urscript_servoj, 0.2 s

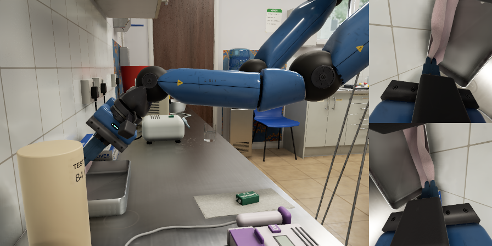R joints -12 39 56 -4 -51 -79, 799 -73 105, 70 10 -71, 71 1 70, 2. L joints -15 41 53 -14 -51 -70, 799 62 106, 70 0 -71, -71 0 -70, 2. Torso joints 727. Camera 660 642 298, -14 -97 -20, -99 14 -1
servoj([-0.2128, 0.6813, 0.9798, -0.0696, -0.8834, -1.3827]) # right
rq_move(249) # right
servoj([-0.2665, 0.7082, 0.9326, -0.2408, -0.8945, -1.2243]) # left
rq_move(249) # left
set_torso([0.727])

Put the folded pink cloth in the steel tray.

servoj([-0.2155, 0.6533, 1.0016, -0.0540, -0.9555, -1.3832]) # right
rq_move(254) # right
servoj([-0.2690, 0.6799, 0.9577, -0.2098, -0.9654, -1.2390]) # left
rq_move(255) # left
